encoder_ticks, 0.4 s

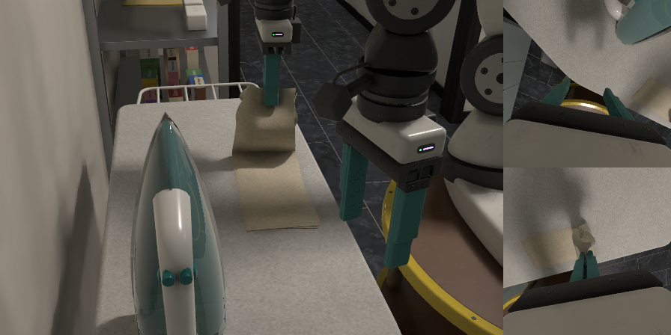R joints 38 4 18 126 -13 47 -8, 419 -309 1004, 1 1 -100, -6 -100 -1, 4. L joints -42 -3 -31 132 -13 53 34, 390 132 1041, 0 0 -100, 25 -97 0, 76. Camera 595 588 1411, -14 -84 -52, -99 15 1
2479,2096,2253,3484,1901,2581,1958,4,1569,2013,1698,3554,1896,2650,2437,76

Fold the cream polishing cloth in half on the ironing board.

2400,2120,2290,3547,1854,2523,2106,0,1569,2013,1698,3554,1896,2650,2437,76
